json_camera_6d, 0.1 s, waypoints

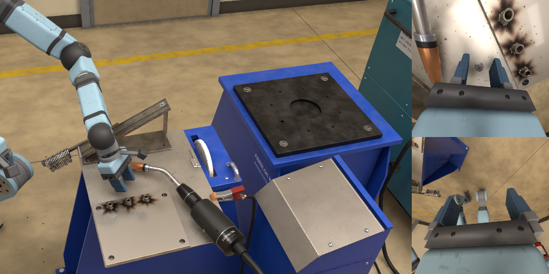R -487 97 1156, -9 75 66, -43 57 -70, 94. L -247 138 1558, 30 80 52, -35 60 -72, 42. Camera 1175, 9 -75 -66
{"right": {"position": [-0.487, 0.097, 1.156], "rotation": [0.899, 0.342, -0.273, -0.429, 0.568, -0.702], "gripper": 0.094}, "left": {"position": [-0.247, 0.138, 1.558], "rotation": [0.887, -0.038, -0.459, -0.349, 0.595, -0.724], "gripper": 0.042}}

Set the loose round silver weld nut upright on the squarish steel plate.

{"right": {"position": [-0.487, 0.097, 1.156], "rotation": [0.899, 0.342, -0.273, -0.429, 0.568, -0.702], "gripper": 0.094}, "left": {"position": [-0.246, 0.140, 1.560], "rotation": [0.883, -0.036, -0.469, -0.359, 0.593, -0.721], "gripper": 0.042}}
